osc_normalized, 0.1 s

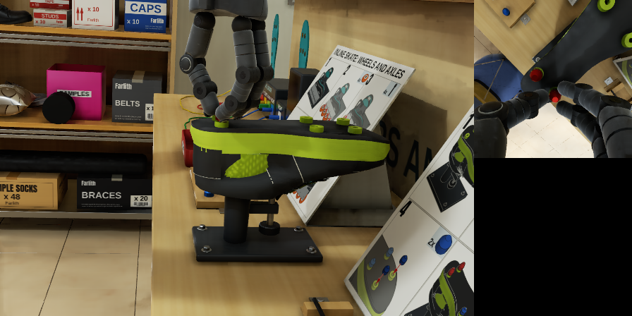R 566 -159 217, 0 0 -100, 71 -70 0, 10, tips 0 -17 177, 15 16 178, -15 16 178. Base. Camera 473 -968 359, 14 96 -26, 99 -13 7

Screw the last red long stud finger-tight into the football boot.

[0.000, 0.000, 0.000, 0.000, 0.000, 0.000, 0.87, 0.000, 0.009, -0.001, 0.000, -0.006, 0.000, 0.000, 0.000, 0.000, 0.000, 0.000, 0.000]
